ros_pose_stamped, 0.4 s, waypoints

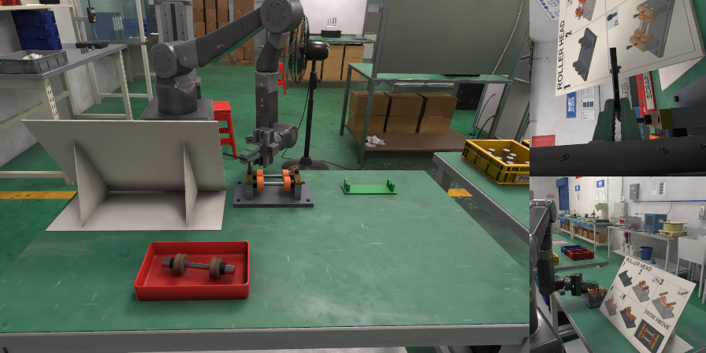R 471 215 112, 76 -65 1, 1 0 -100, 6. Base. Camera 1335 141 504, -88 13 -46, 14 99 2
pose: {position: {x: 0.4705, y: 0.2147, z: 0.1117}, orientation: {x: -0.292, y: 0.641, z: -0.645, w: 0.297}}
gripper: {position: 0.0064}
base: {forward: 0.0000, left: 0.0000, turn_left: 0.000}

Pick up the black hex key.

pose: {position: {x: 0.4686, y: 0.2150, z: 0.1097}, orientation: {x: -0.286, y: 0.647, z: -0.647, w: 0.285}}
gripper: {position: 0.0000}
base: {forward: -0.0001, left: -0.0001, turn_left: 0.000}
